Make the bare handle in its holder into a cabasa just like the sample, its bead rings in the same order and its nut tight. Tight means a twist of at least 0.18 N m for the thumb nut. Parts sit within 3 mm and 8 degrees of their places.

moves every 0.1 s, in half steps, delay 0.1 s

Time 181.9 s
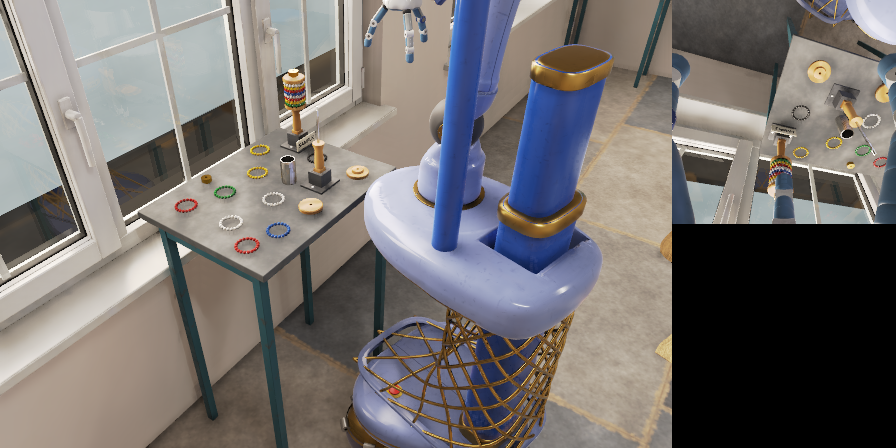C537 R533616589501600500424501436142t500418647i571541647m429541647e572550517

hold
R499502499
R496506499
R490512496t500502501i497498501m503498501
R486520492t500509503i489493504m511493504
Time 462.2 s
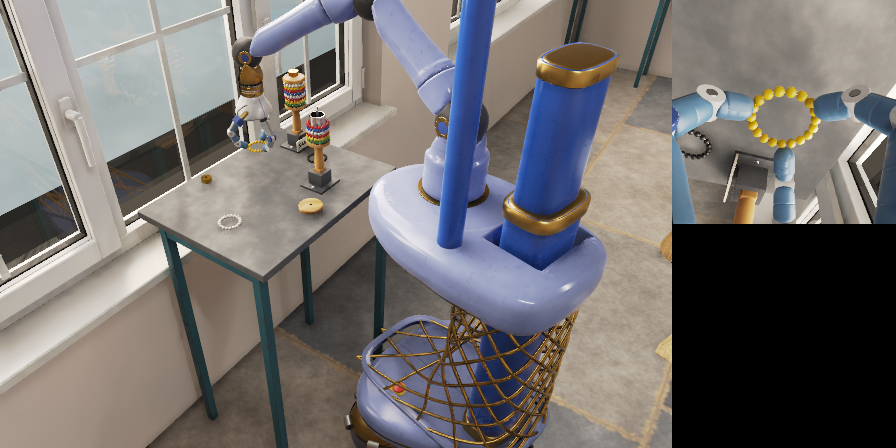C537 R442677581499600499434500575049t500467635i528516635m472516635e516582572

R517460480499516499500e520474489
R515460484499520499500
R517458489499522499500
R517456491500522500500
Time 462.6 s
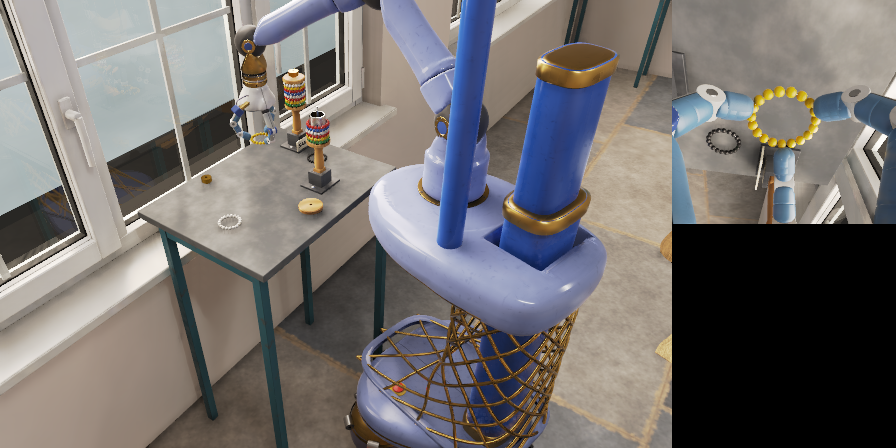C537 R446668577500600499445500584049t500467635i528516635m472516635e521575568

R517454491500524500500
R518454490499524499500
R517454489499524499500
R517454491500522500500
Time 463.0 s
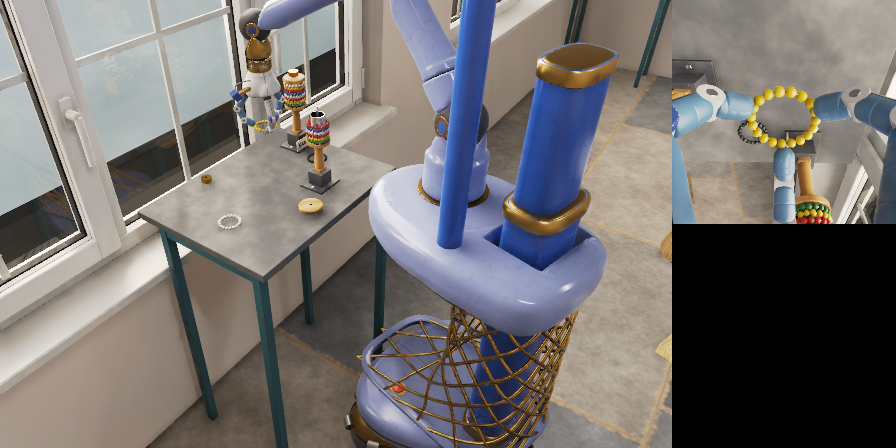C537 R450657575499600499463500593049t500467635i528516635m472516635e526569563

R518456490500518500500
R520458489499514499500
R523458491499510499500
R527458493499506499500
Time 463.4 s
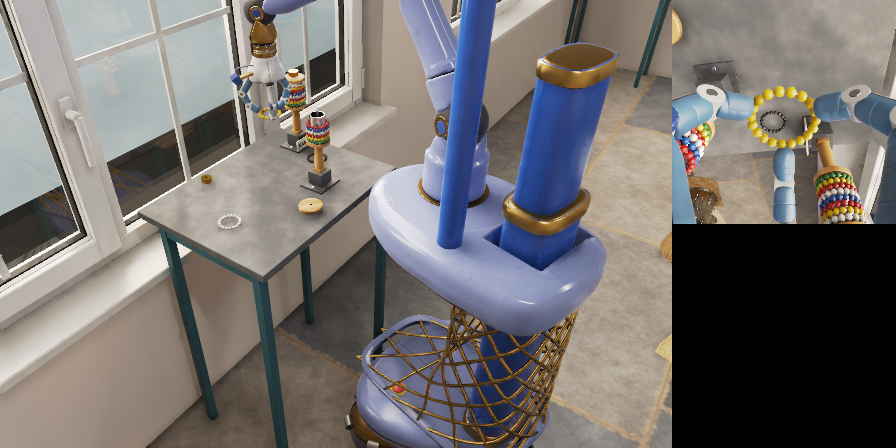C537 R455648573499600499472500596049t500467635i528516635m472516635e531563558

R528458491e530480481
R528462491e530480481
R531468491e530478476
R534472489e530478473
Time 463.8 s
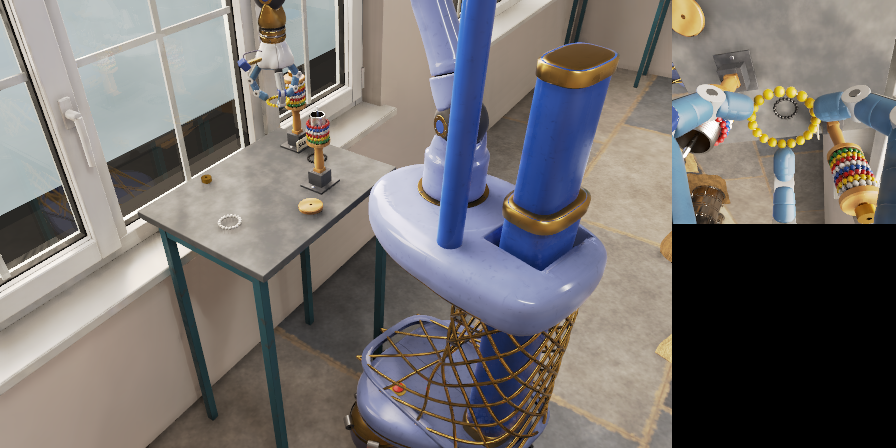C537 R461641571499600499473501596049t500467635i528516635m472516635e537558553

R538480487e531480469
R541486484e531480463
R544492484501502499500e530480459
R545496483
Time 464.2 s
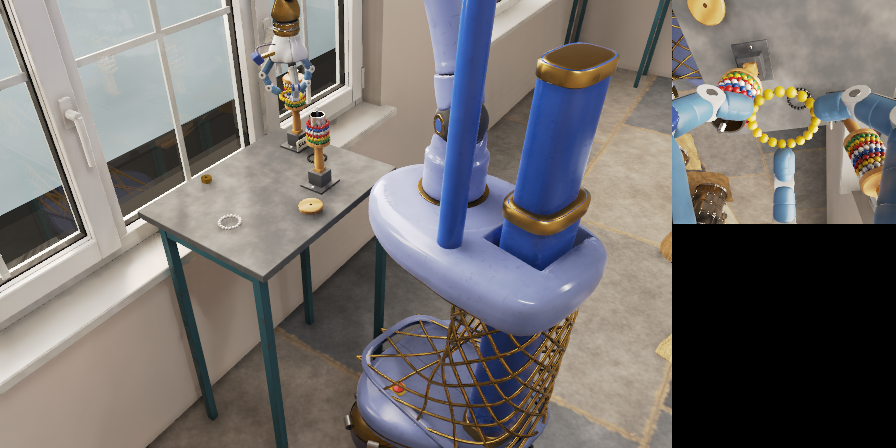C537 R471637567499600500474500596049t500467635i528516635m472516635e545553545

R545500483499500499500
R542504483
R537506486
R531508489
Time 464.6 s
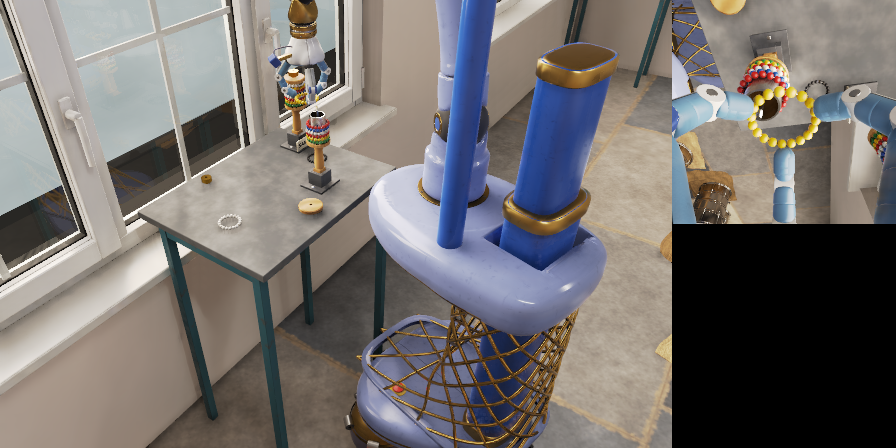C537 R479638564499600499473500596049t500467635i528516635m472516635e550550534

R524512493
R517516494
R508520497
R504520499
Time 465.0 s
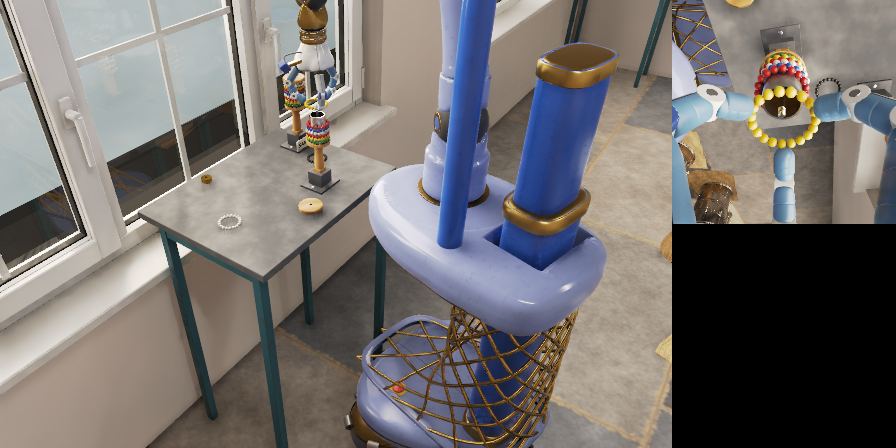C537 R483642563500600499473501596049t500467635i528516635m472516635e551549530

R501518501
R499514501
R500510500
hold
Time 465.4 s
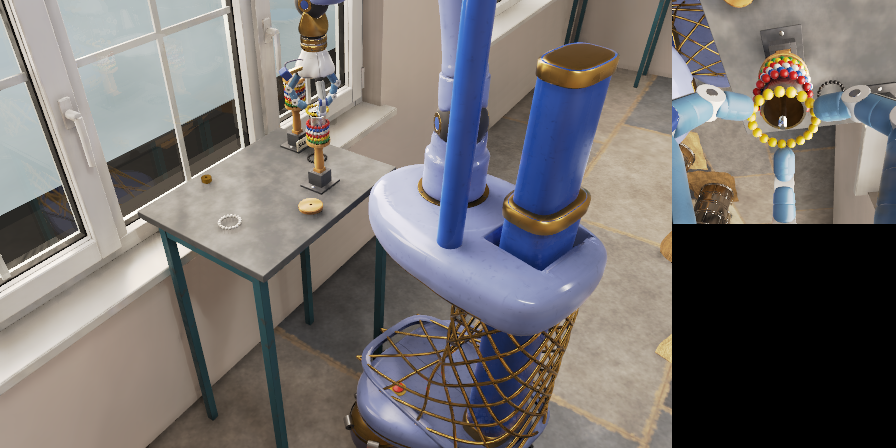C537 R483645563500600499473501596049t500467635i528516635m472516635e550550532

R500502500
hold
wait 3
R500502500
R500504500
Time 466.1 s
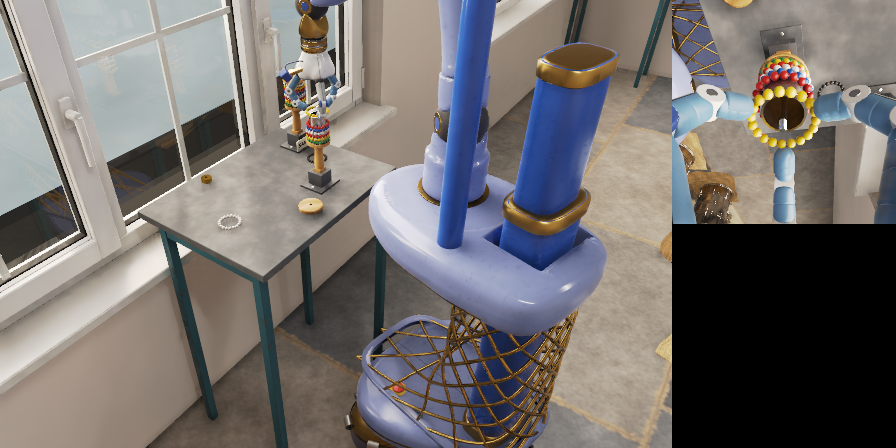C537 R483645563500600499473501596049t500467635i528516635m472516635e550550533

R501508501
R501510501
R500512500
R500514500
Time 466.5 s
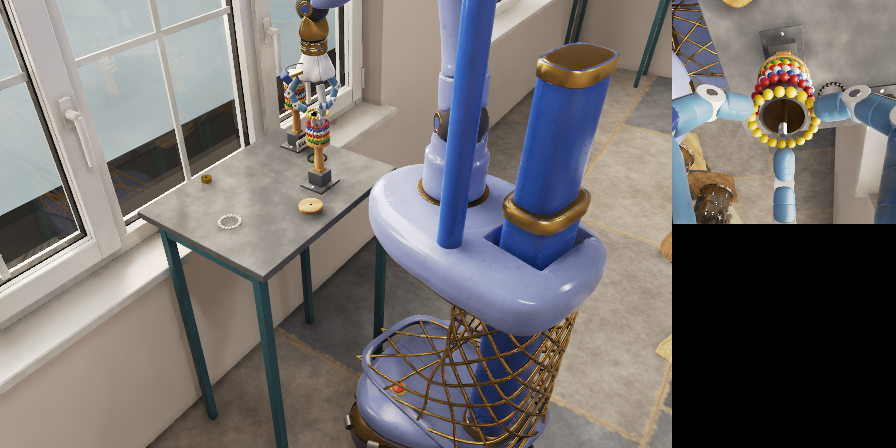C537 R483648563500600499473501596049t500467635i528516635m472516635e550550534

R500514500
R500512500
R500510500
hold
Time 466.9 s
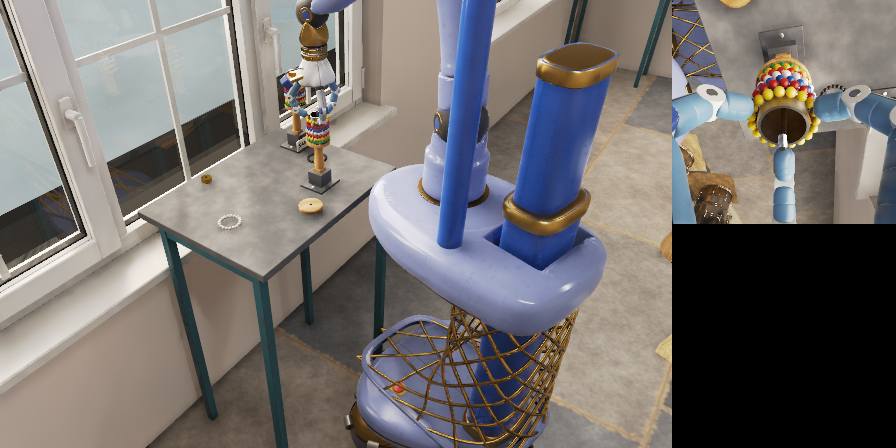C537 R483650563500600499473501596049t500467635i528516635m472516635e549550536

hold
hold
Rt500511495i486493494m513492494
Rt500501500i499500500m501500500
Rt500499500i501500501m499500501
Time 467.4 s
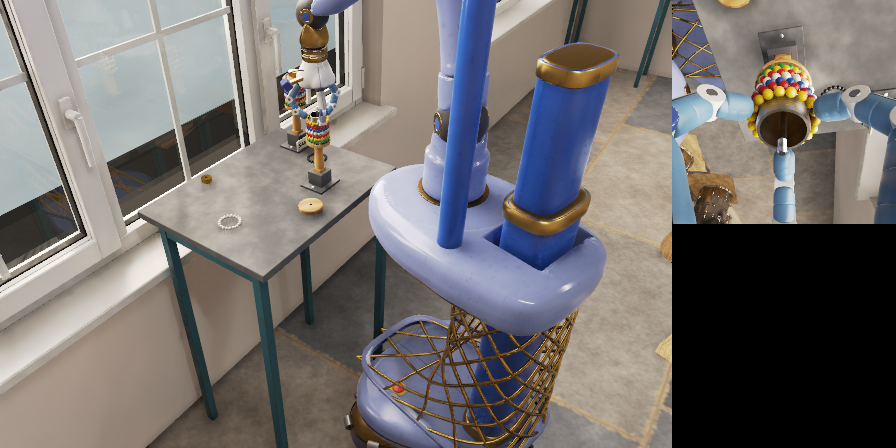C537 R483651563500600499473501596049t500467635i528516635m472516635e549550536

Rt500498502i502501502m498501502
Rt500497504i502501504m497501504
Rt500496504i503502503m497502503
Rm498501502
Ri502501501
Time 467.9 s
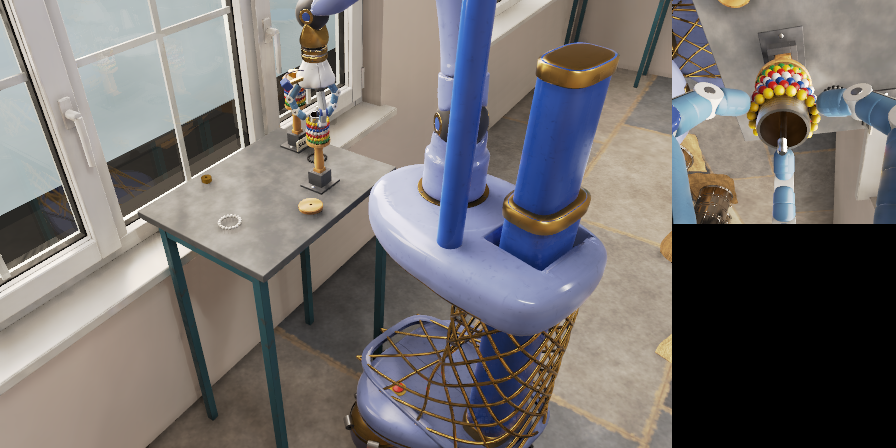C537 R483651563500600499473501596056t500463639i531518638m469518638e549550536

Rm499501501
hold
hold
hold
R500494500
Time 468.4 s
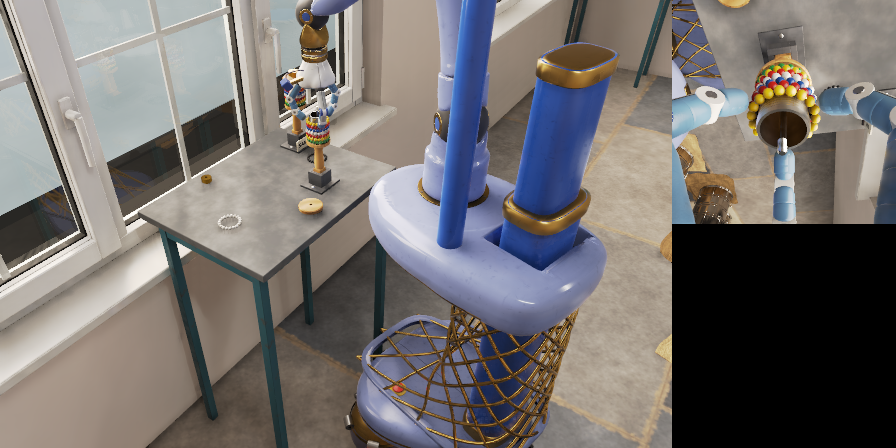C537 R483651563500600499473501596058t500462640i532518639m468519639e549550536

R500488500
R500478500
R500470500
R497464497
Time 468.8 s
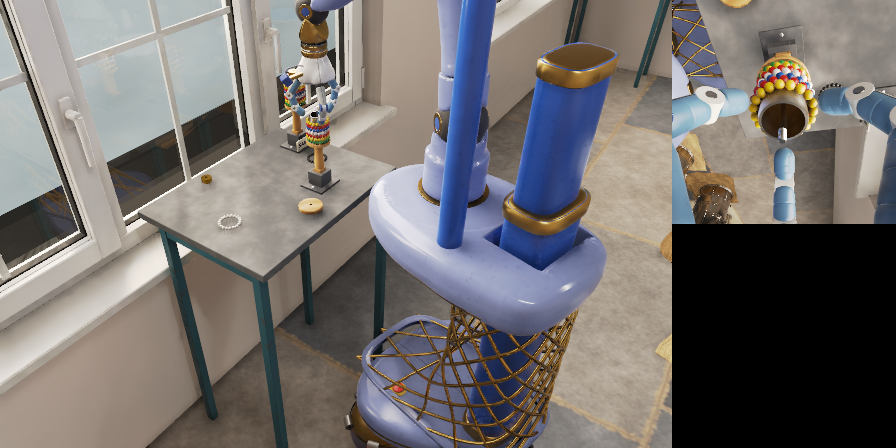C537 R483646563500600499473501596058t500462640i532518639m468519639e550550533

R491460492500498500500
R479464485500496500500
R469472475500494500500
R455482466500492500500
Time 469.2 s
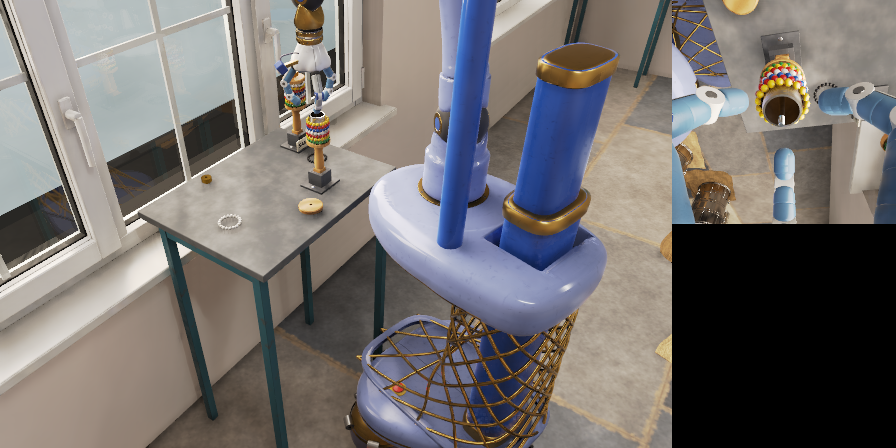C537 R479639560499600499471500596058t500462640i532518639m468519639e550549531

R445490459500490500500t500502498i498499497m502499497
R443502458500490500500t500503498i497499499m502498499
R445514459500490500500t500509496i490495497m509494497e465518550
R448528459499492501500t500502498i499500500m501499500e459522550
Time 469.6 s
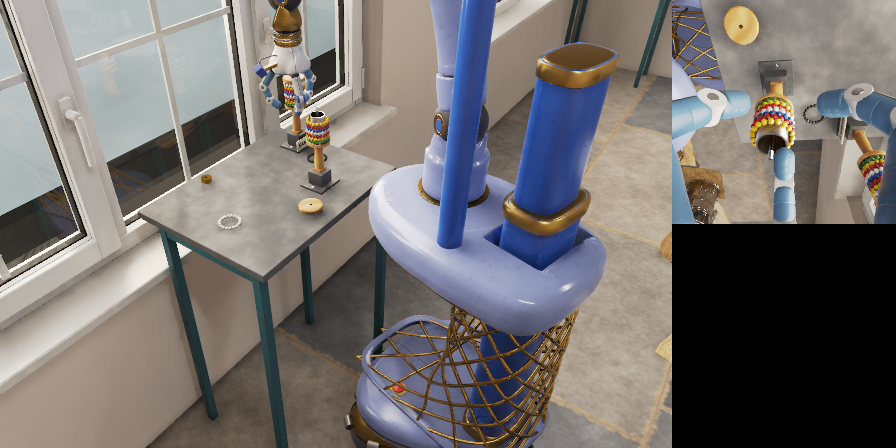C537 R467639550500600500463500593051t500466637i529517637m471517638e543552540

R449540461499494501500t500505499i493496497m507496497
R450552462t500508498i489493494m512494494
R452562463t500498499i504502500m496502500
R452562463i507504501m493504501
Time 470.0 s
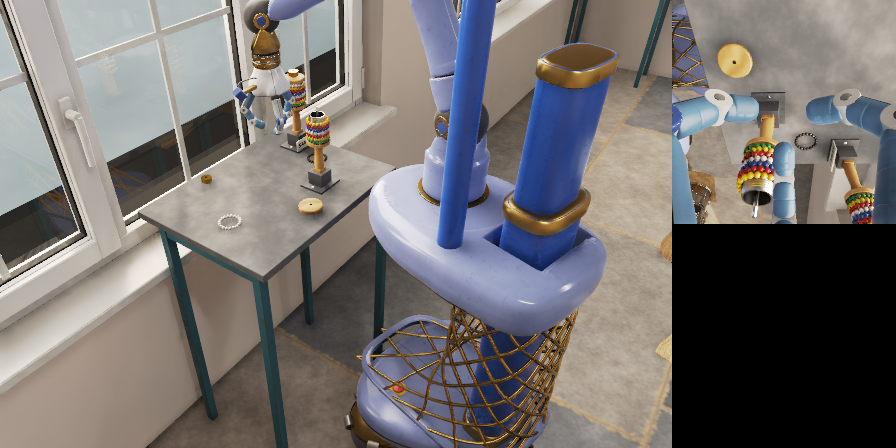C537 R456650542501600499461501592033t500473635i520512633m480512634e530559548

R453560462m490505502
R452558461
R450558459
R450558459
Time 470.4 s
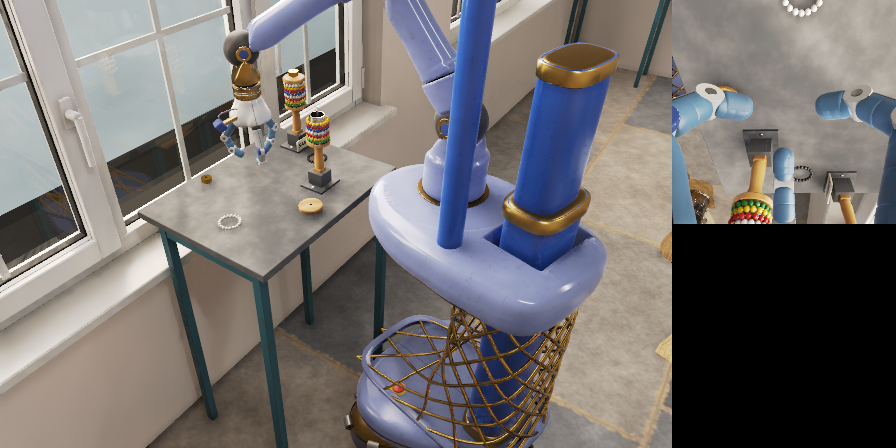C537 R445663533501600499461501592052t500466635i530517636m470517636e516567550

R449556461e439544499
R449556463e442548496
R453558468e446546489
R463556472e455540489
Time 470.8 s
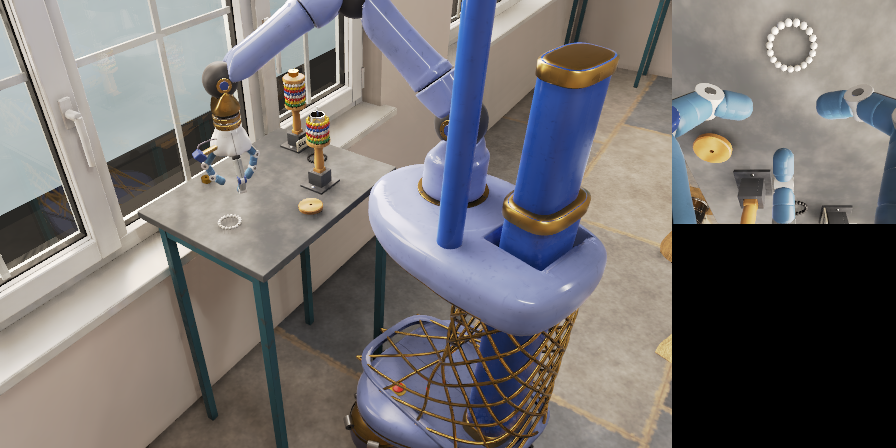C537 R434676525501600499461501592053t500466635i530517636m470517636e502578548

R473554479
R483550486
R490546493
R497540497
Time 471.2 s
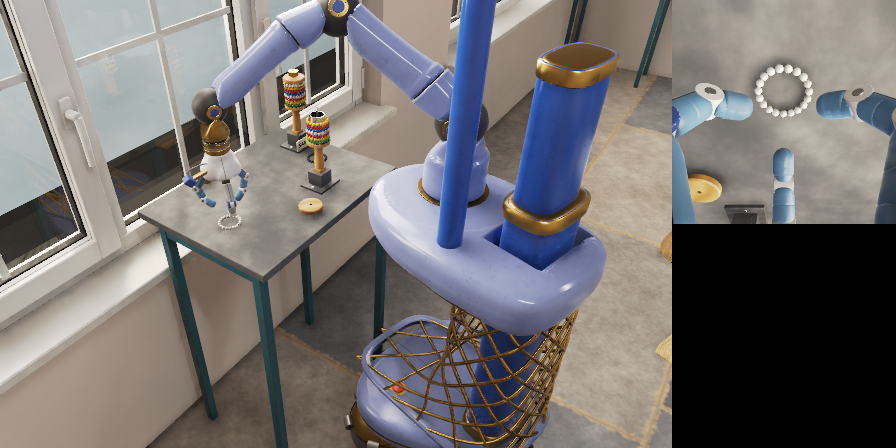C537 R429688521500600499461501592053t500466635i530517636m470517636e495585547

R500530500
R501520501
R501512501
hold
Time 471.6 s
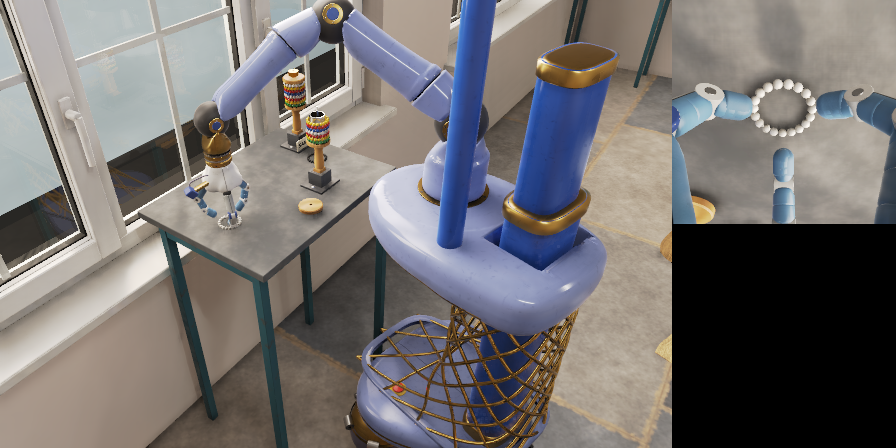C537 R430692521500600499461501592053t500466635i530517636m470517636e493587546

hold
hold
R501502499
R501506499
R500510500
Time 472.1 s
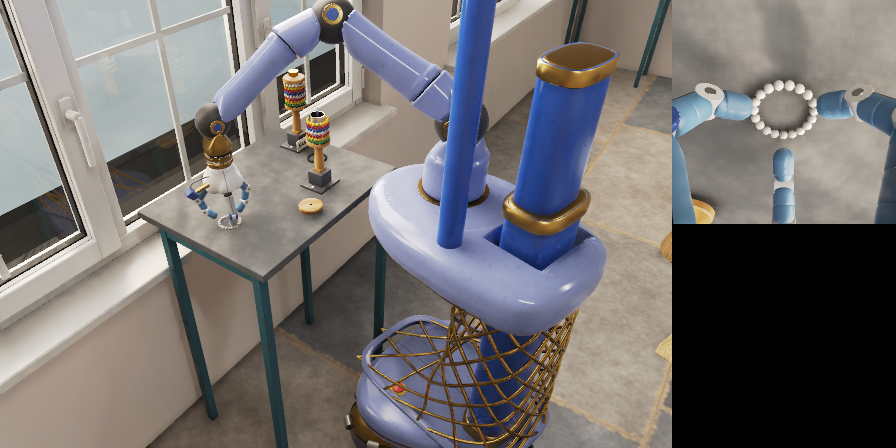C537 R430693521500600499461501592053t500466635i530517636m470517636e493587546

R499510501
R500510500
R501508499
R500506500
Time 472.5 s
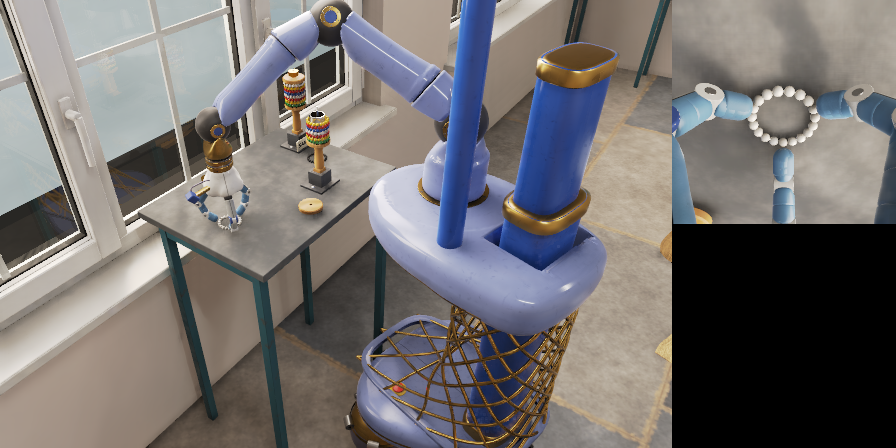C537 R430696521500600499461501592053t500466635i530517636m470517636e492588546

R501504501
R501502501
hold
R500500500t500504498i498499497m503499497
R500502500t500506498i496498497m504498497
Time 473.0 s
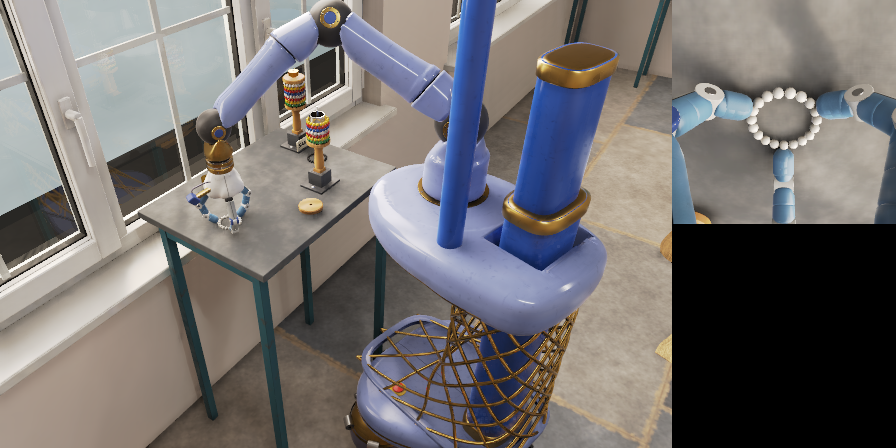C537 R430696521500600499461501592052t500467635i530517635m470517635e492589546

Rt500501498m504498497
Rt500502498i495497499m504497499
Rt500502499
Rm504498500
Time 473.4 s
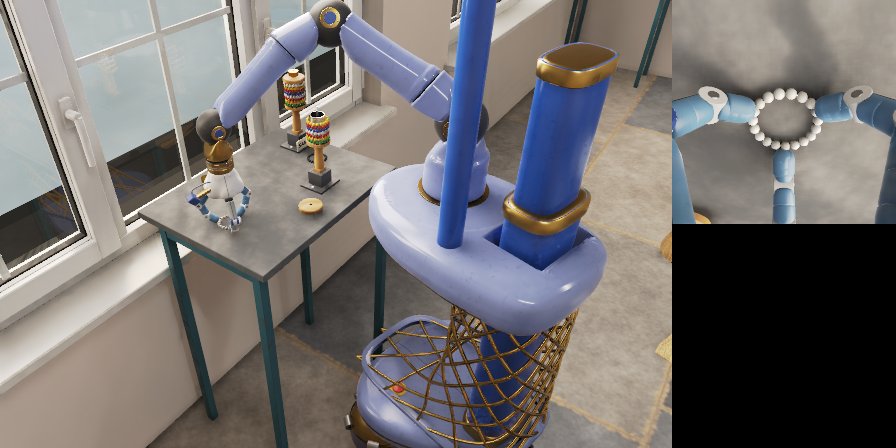C537 R430696521500600499461501592049t500468633i528516634m472516634e492589546

R500502500t500504499m505498499
Rt500505498i494497498m506497498
Ri493496498m507496498
Rt500506498
Ri492495497m508495497
Rt500507497i491495497m509495497
Rt500508497i490494496m510494496
hold
Rt500509496i488494495m511493495
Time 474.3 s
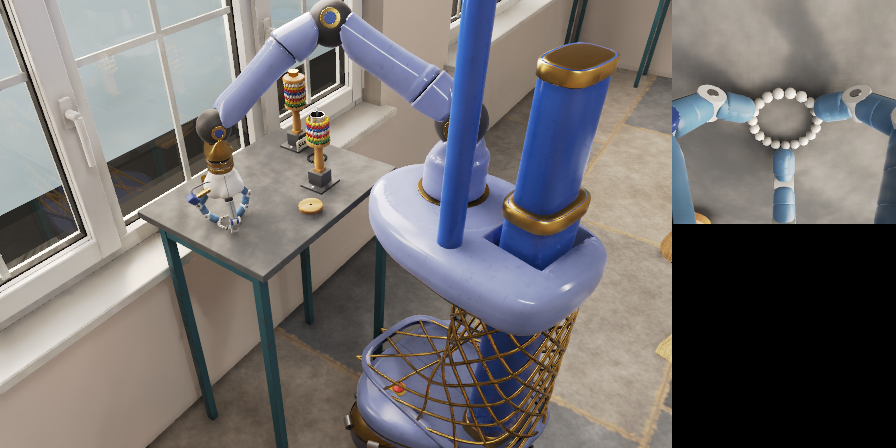C537 R430696521500600499461500592048t500468634i529516634m472516634e492589546

hold
Rt500510495i486493494m512492494
R500502500
R500500500t500511495i485492493m514491493
R500498500
R500496500t500512494i483491492m515490492
R500492500
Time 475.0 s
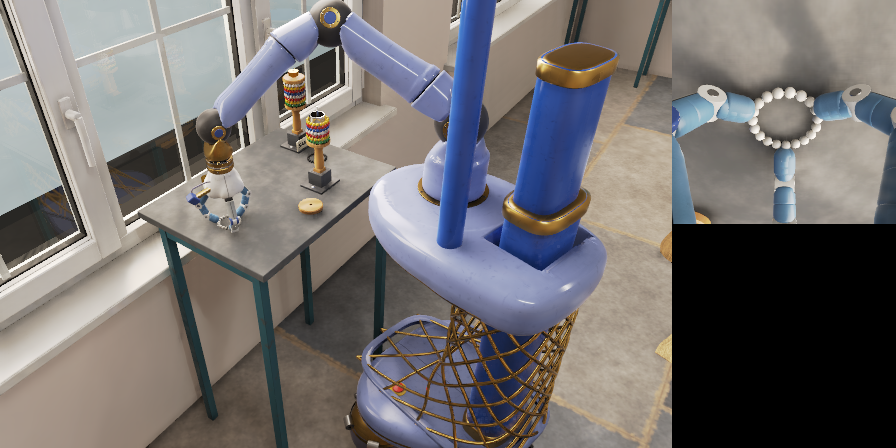C537 R430696521500600499461501592048t500468634i529515634m473516634e492588546

R500490500t500514494i481491491m516489491
R500492500
R501492501t500515493i479490489m517488490
R501492501t500515492m518487489
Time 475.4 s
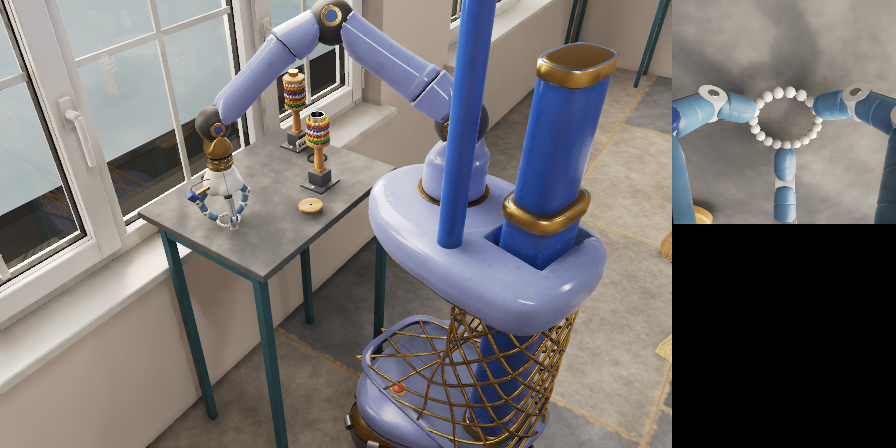C537 R430694521500600499461501592048t500469634i529515635m473517634e493587546

Ri478489488m518486489
R500498500t500516491i477489487m519486488
hold
Rt500517491i475489486m520485487
hold
R501498501t500518490i474488485m521484486
R501494501
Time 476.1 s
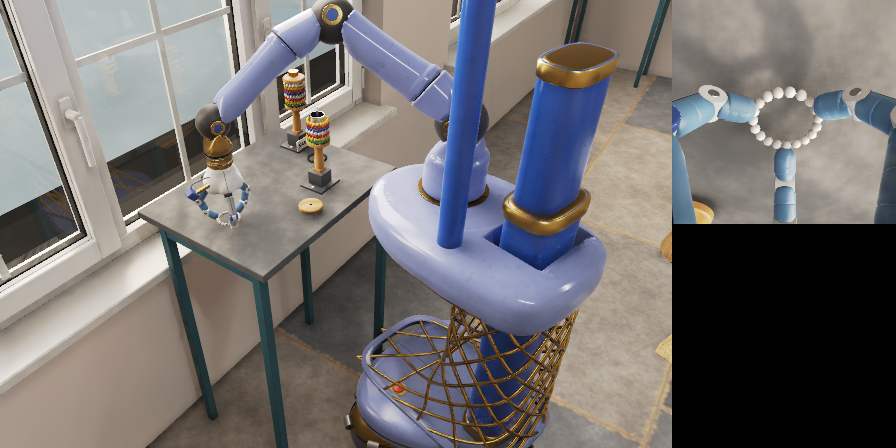C537 R430693521500600499461501592048t500469634i529515635m473517634e493587546

R501490501
R504486501
R507482504e511490508
R510478507e514488511
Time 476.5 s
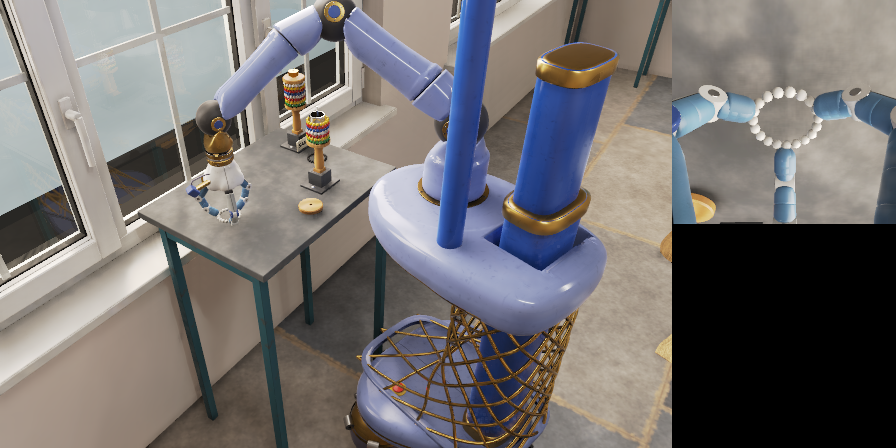C537 R431690522499600499461500592048t500469634i529515635m473517634e495585547

R514474511
R518468513
R521466513
R523466517500502500500i473489484m521483486
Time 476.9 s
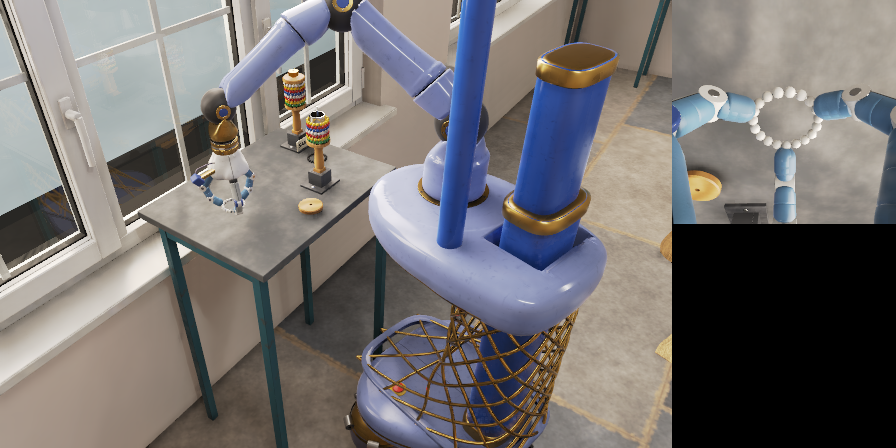C537 R435683525499600499461500592048t500469634i529515635m473517634e500580549

R524466521
R526466523
R526466523500502497500
R526464523
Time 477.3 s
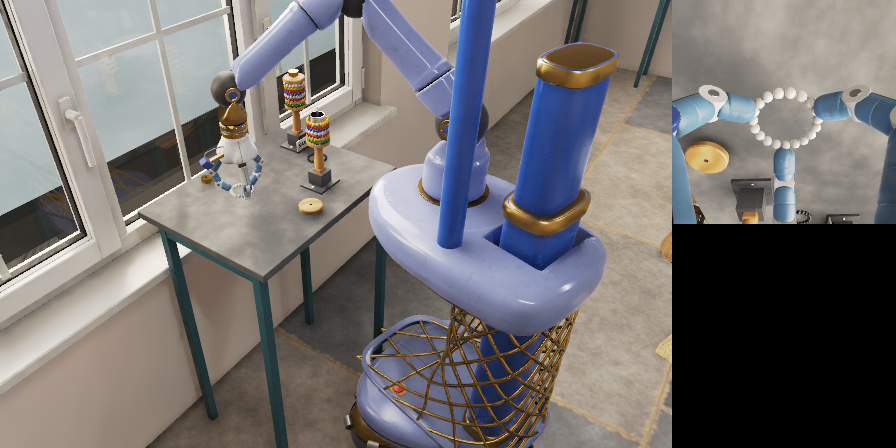C537 R440676529499600499462500593048t500468634i528516635m472516635e507574550

R526462523500502500500
R528462523500502500500
R528462520
R528464520500502497500e537480506
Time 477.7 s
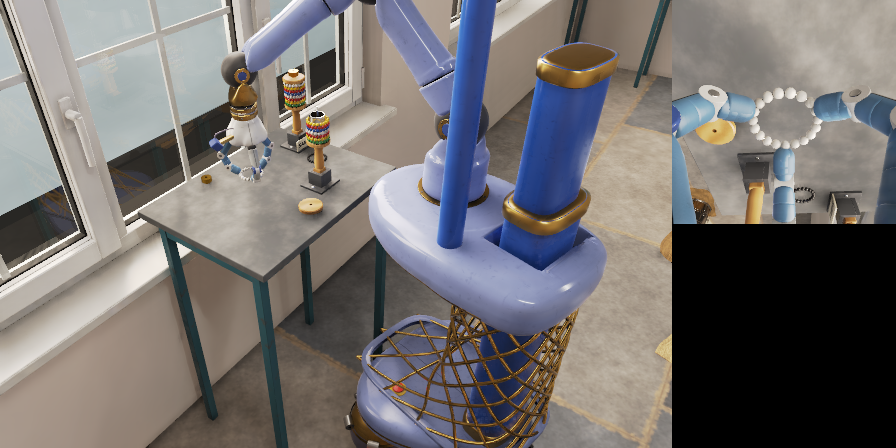C537 R446668534499600500463500593048t500468634i528516635m472516635e516567551

R528464520499504499500
R528466523
R527466521
R527466521501502499500
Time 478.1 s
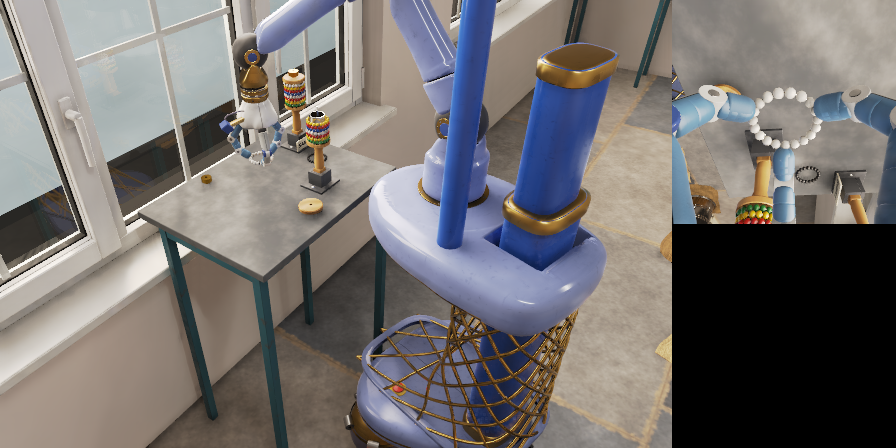C537 R452660539499600499465501594048t500468634i528516635m472516635e524562551

R526464520
R526462520
R526462520499502499500
R526462517
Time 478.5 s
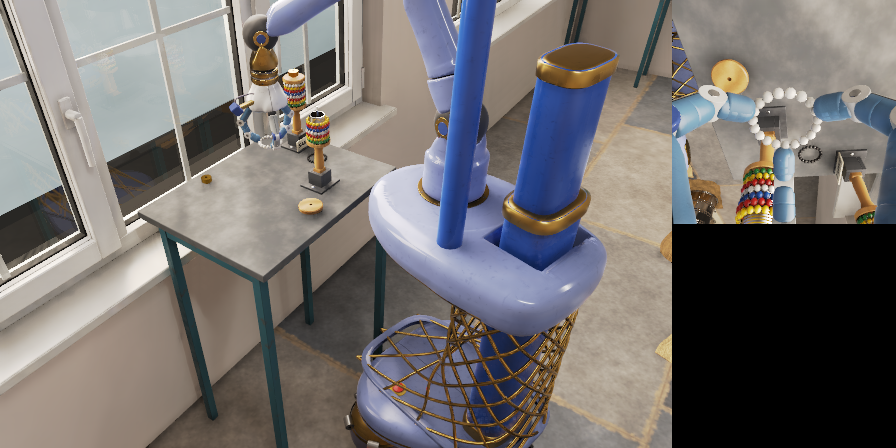C537 R458652543499600499466500594048t500468634i528516635m472516635e532558548

R524462518
R523462520m522483485
R524464518
R526464517
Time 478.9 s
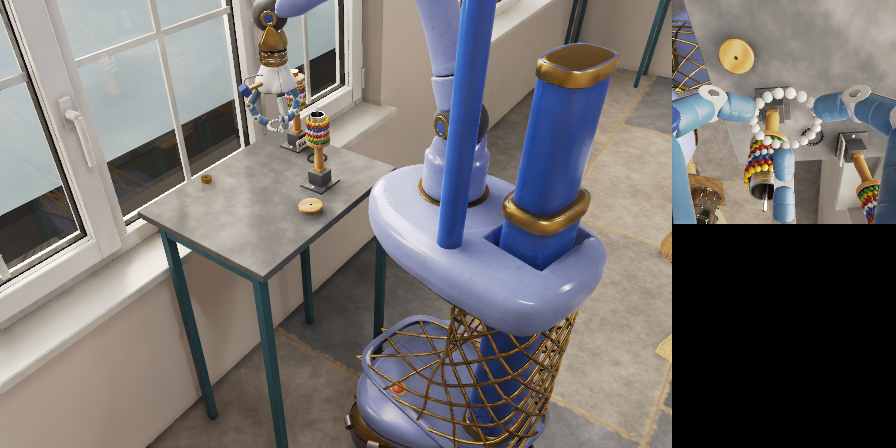C537 R463644547499600499466501594048t500468634i528516635m472516635e539554543

R524468518
R526474523e524490484
R530482527e525490483
R535488527e523490477
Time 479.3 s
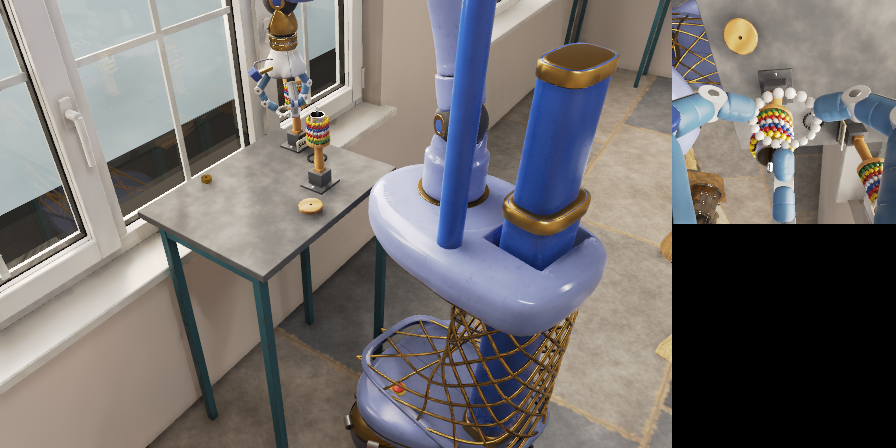C537 R469638552499600499466501594048t500468634i528516635m472516635e545551539

R537492528e521490473
R538496530e518492473
R537500528
R534504525
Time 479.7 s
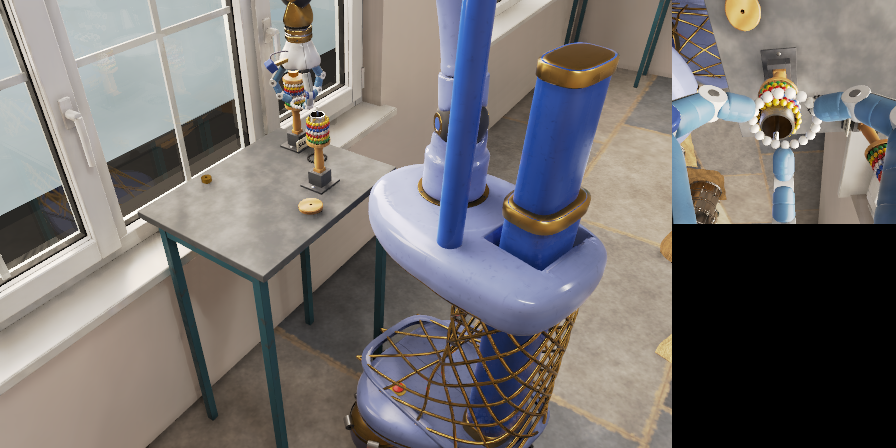C537 R478637559499600499466501594048t500468634i528516635m472516635e550550532

R528506523
R524510518
R518516513
R514520508
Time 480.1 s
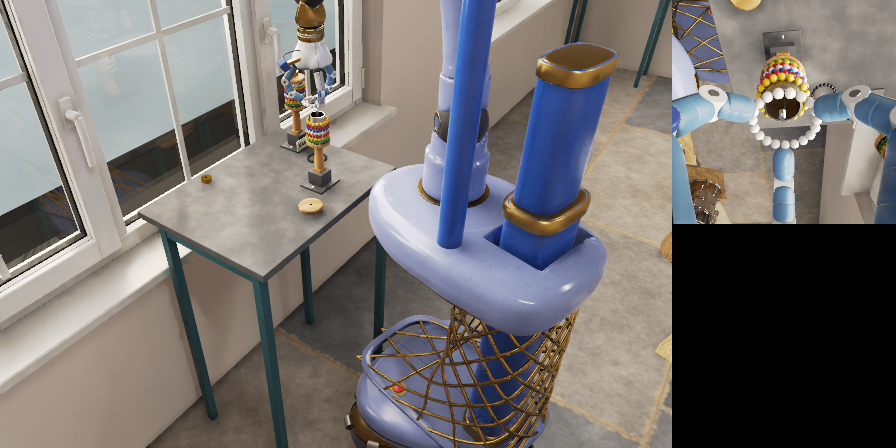C537 R482640562500600499466501594048t500468634i528516635m472516635e551549530

R506520506
R501520501
R500518500
R501514501
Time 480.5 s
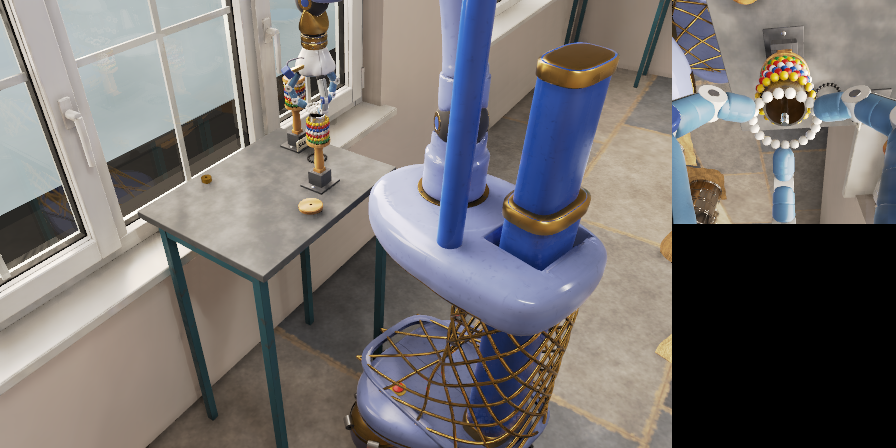C537 R483644563500600499466501594048t500468634i528516635m472516635e550549532

R501510501i475488485m522482485
R500506500
hold
hold
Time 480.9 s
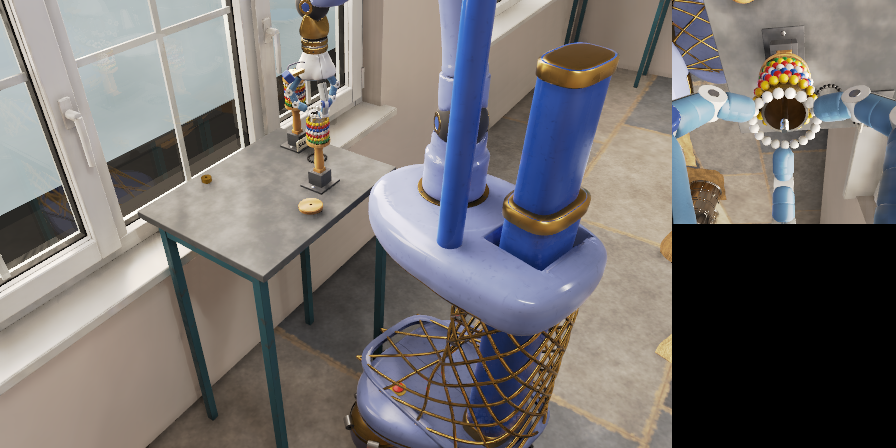C537 R483646563500600499467501594048t500468634i528516635m472516635e550550533

hold
R500500500
R500502500
hold
R501504499
R500506497
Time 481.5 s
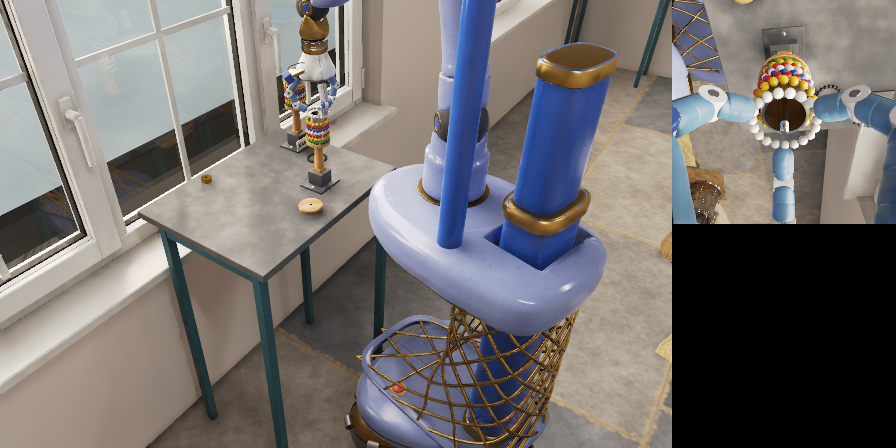C537 R483646563500600499467501594048t500468634i528516635m472516635e550550533

R499508499
R499510501
R500508500
R500506500
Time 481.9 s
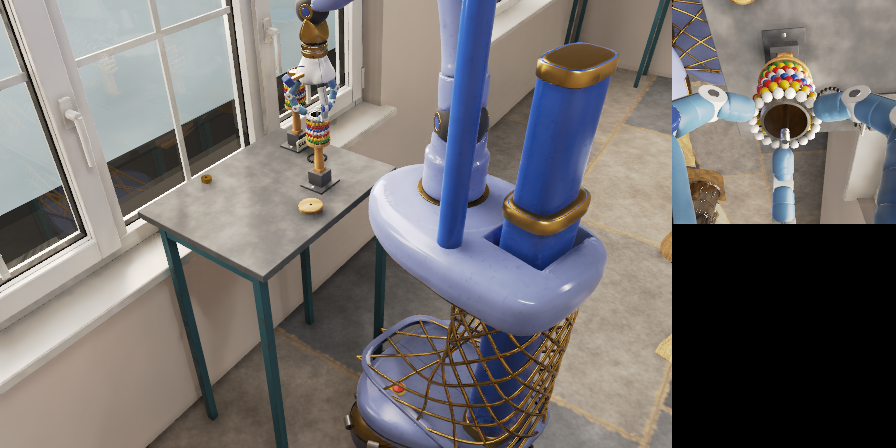C537 R483648563500600499466501594048t500468634i528516635m472515635e550550534

hold
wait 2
Rt500515492i481490490m518487489
Rt500505497i493496497m506495497
Rt500499501i500500501m500500501
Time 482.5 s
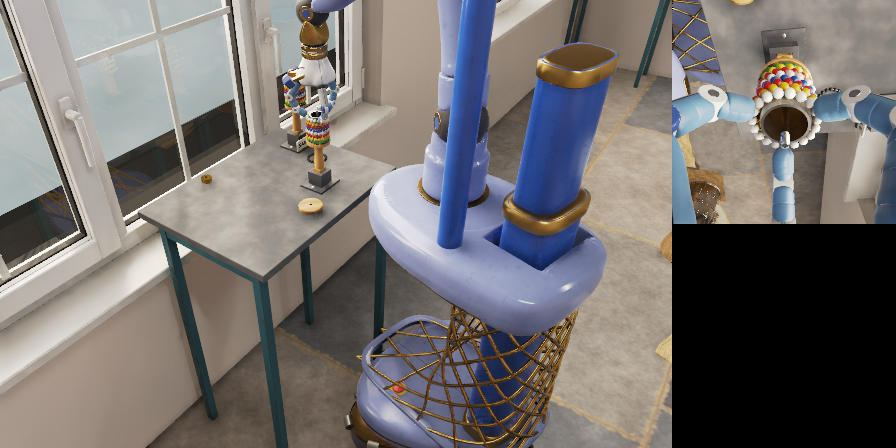C537 R483649563500600499466501594048t500468634i528516635m472516635e550550535

Rt500498502i501501502m499501502
R500500500i502501503m498501503
Rt500497504i503502504m497502504
Rt500498502
